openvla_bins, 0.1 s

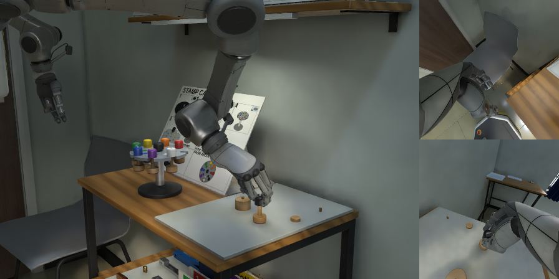R 115 133 1070, 36 85 40, 60 12 -79, 17, tips 16 34 134, 26 66 135, 7 68 135, -11 44 69. L -466 -78 1453, 38 91 -14, 36 -29 -89, 49, tips 13 -18 134, 26 -84 136, 7 -84 136, -11 -43 72. Base. Camera 1238, -1 -98 -22

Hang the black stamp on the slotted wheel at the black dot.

128 122 127 128 129 129 3 128 128 128 128 127 128 128 128 128 128 128 127 128 128 128 128 128 128 120 128 128 128 128 128 128 128 128 128 128 128 128 128 128 128
